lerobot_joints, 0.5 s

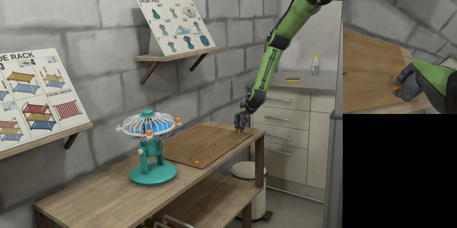R joints -51 37 71 -45 151, -70 -553 58, 7 -6 -100, -58 -82 1, 8, tips 15 35 123, 24 57 126, 6 58 125, -10 41 57. Torso joints 942. Base. Camera 1386 67 613, -78 -57 -27, -57 82 -7
{"j1.pos": -51.0, "j2.pos": 36.9, "j3.pos": 70.8, "j4.pos": -45.2, "j5.pos": 150.9, "grip.pos": 8, "thumb_x.pos": 15.1, "thumb_y.pos": 34.5, "thumb_z.pos": 123.5, "index_x.pos": 24.1, "index_y.pos": 56.9, "index_z.pos": 125.8, "middle_x.pos": 6.1, "middle_y.pos": 58.3, "middle_z.pos": 125.4, "ring_x.pos": -10.0, "ring_y.pos": 41.3, "ring_z.pos": 57.3, "t1.pos": 942.2, "forward.pos": 0.0, "left.pos": 0.0, "turn_left.pos": 0.0}

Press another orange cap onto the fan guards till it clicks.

{"j1.pos": -54.1, "j2.pos": 38.5, "j3.pos": 74.5, "j4.pos": -45.8, "j5.pos": 152.9, "grip.pos": 0, "thumb_x.pos": 15.9, "thumb_y.pos": 45.9, "thumb_z.pos": 119.5, "index_x.pos": 22.1, "index_y.pos": 48.9, "index_z.pos": 122.6, "middle_x.pos": 5.8, "middle_y.pos": 51.0, "middle_z.pos": 122.3, "ring_x.pos": -10.0, "ring_y.pos": 42.0, "ring_z.pos": 56.0, "t1.pos": 942.2, "forward.pos": 0.0, "left.pos": 0.0, "turn_left.pos": 0.0}
